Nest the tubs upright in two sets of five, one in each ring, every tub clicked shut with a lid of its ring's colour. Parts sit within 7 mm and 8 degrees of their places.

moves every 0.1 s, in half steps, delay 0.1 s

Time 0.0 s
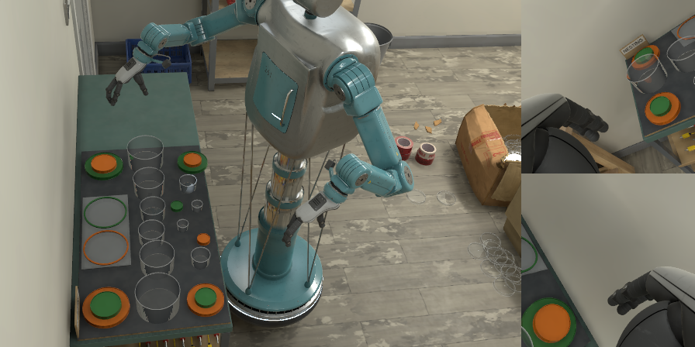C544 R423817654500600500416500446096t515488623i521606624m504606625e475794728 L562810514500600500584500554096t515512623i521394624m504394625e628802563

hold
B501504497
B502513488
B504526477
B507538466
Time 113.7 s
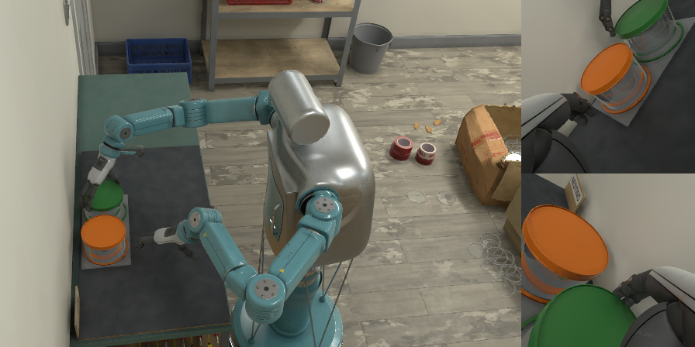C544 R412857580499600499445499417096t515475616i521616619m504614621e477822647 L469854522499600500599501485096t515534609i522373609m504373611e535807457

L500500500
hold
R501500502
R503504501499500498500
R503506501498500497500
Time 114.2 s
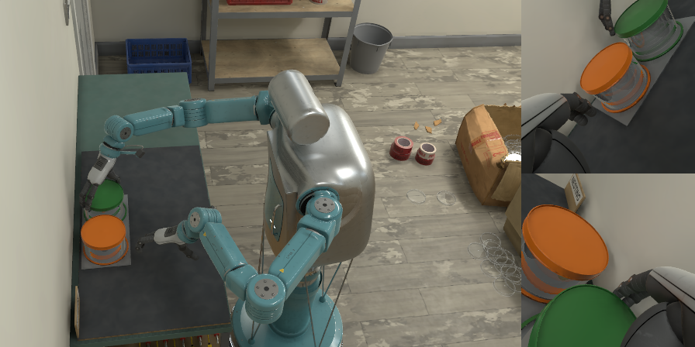C544 R412858580499600499445499417096t515475616i521616619m504614621e477823648 L469854522500600500599500485096t515534609i522373609m504373611e535807457

R502508499
R500508500
R498506501
hold
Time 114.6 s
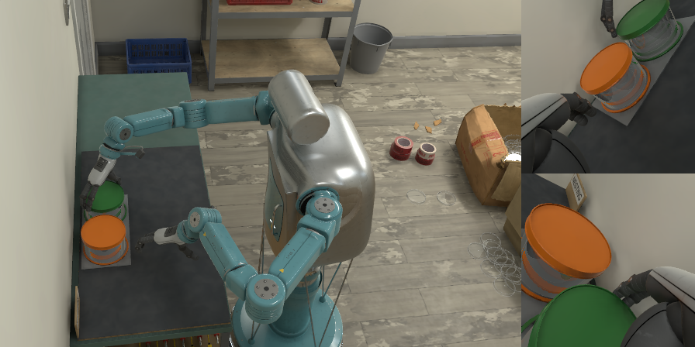C544 R412859580500600498445499417096t515475616i521616619m504614621e477823647 L469854522500600500599500485096t515534609i522373609m504373611e535807457

Rt499513505
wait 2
Rt499507503i499491503m501495501
Rt499500500i500500501m500500501
R501498502t497499499i500501499m500501499
R501496502t499498499i500500499m500501499
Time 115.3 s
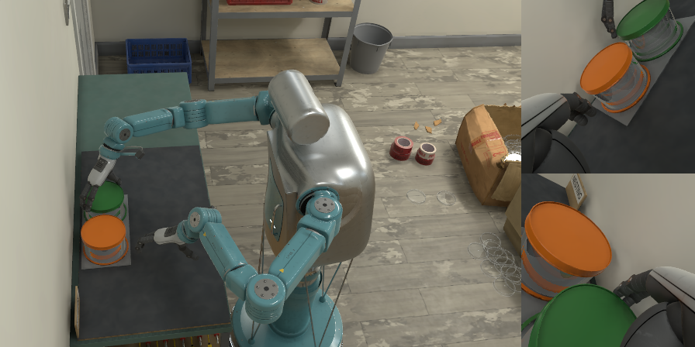C544 R412859580500600498445499417096t514474616i522619618m504616621e477823647 L469854522500600500599500485096t515534609i522373609m504373611e535807457

Rt501497498i500500499m500501498
R501496502t502497498i500502498m500503498
R508490509500504500500t500494493i499510489m500509492
R517482522500508500500t499494494i499513486m500509492
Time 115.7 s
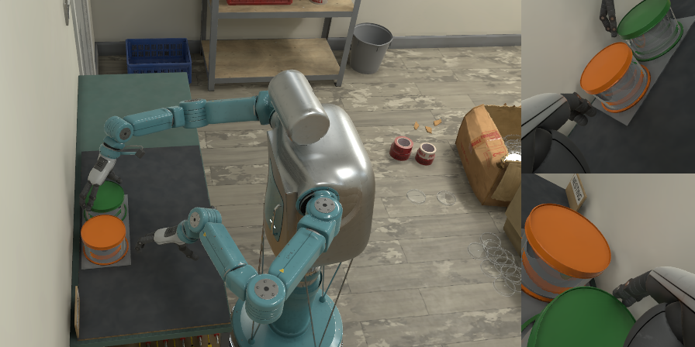C544 R412858581500600498444499417096t515469613i521620618m504620617e477823649 L469854522500600500599500485096t515534609i522373609m504373611e535807457

R536480539500512500500t500498497i500510489m500508493
R552482553500516500500t501500499i500503497m500504497
R560488564502520499500i500499502
R566496570502522499500
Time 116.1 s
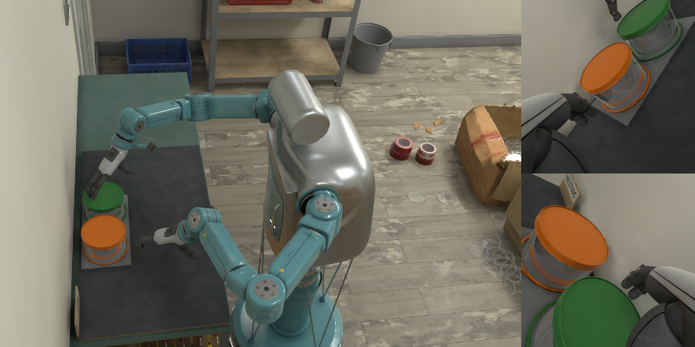C544 R422854591499600499435499424096t515466609i521628608m504627611e482826664 L469854522500600500599500484096t515534609i522373609m504373611e535807457

R569500571501522497500
R570500573501522497500e546498587
R567500572502522499500e549490585
R567500572502522499500
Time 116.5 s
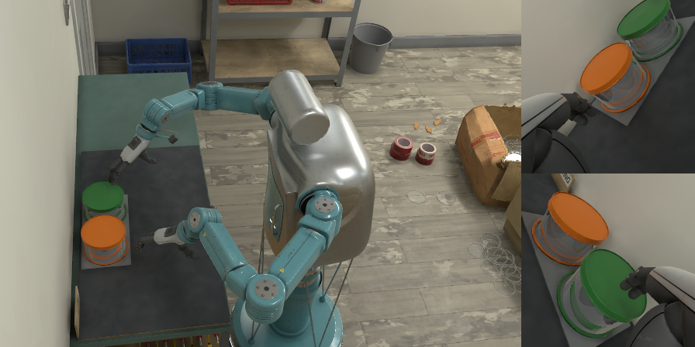C544 R437854606499600499423499436096t515466608i521627609m504628611e491826682 L469854522500600500599500484096t515534609i522373609m504373611e535807457

R565500569501520497500
R559500563501518497500
R543500547501514497500
R526500529502510499500
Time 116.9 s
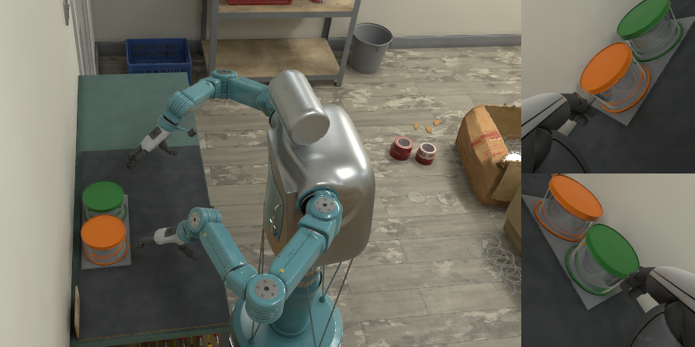C544 R449854619500600500416499446096t515466608i521627609m504628611e502823695 L470854522500600500599500484096t515534609i522373609m504373611e535807457

R512500514
hold
R500500500499500498500
hold
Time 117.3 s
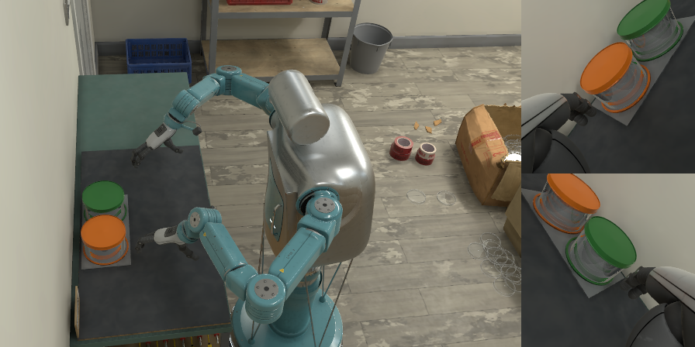C544 R450854621500600500414500448096t515466608i521627609m504628611e504822697 L469854522500600500599500485096t515534609i522373609m504373611e535807457

hold
hold
hold
hold
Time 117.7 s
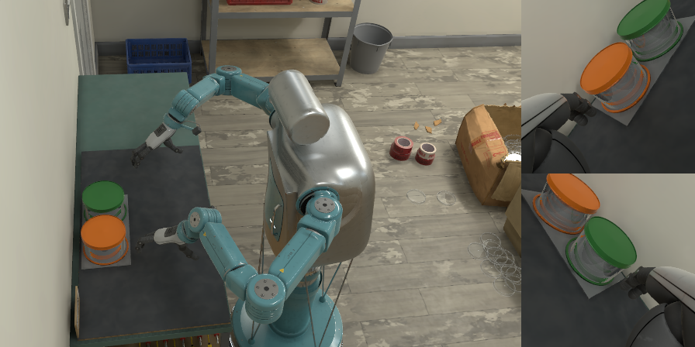C544 R450854621500600500414500448096t515466608i521627609m504628611e504822697 L469854522500600500599500485096t515534609i522373609m504373611e535807457

hold
hold
hold
hold
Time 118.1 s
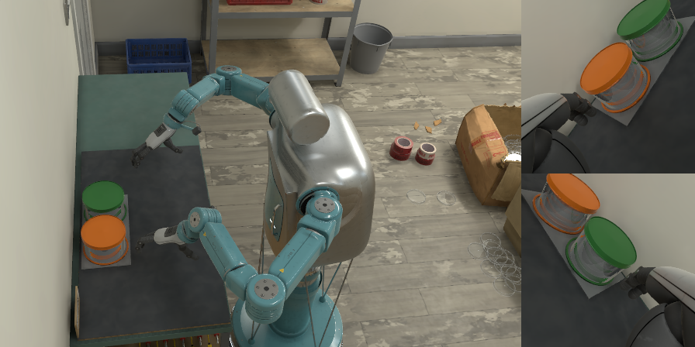C544 R450854621500600500414500448096t515466608i521627609m504628611e504822697 L469854522500600500599500485096t515534609i522373609m504373611e535807457

done
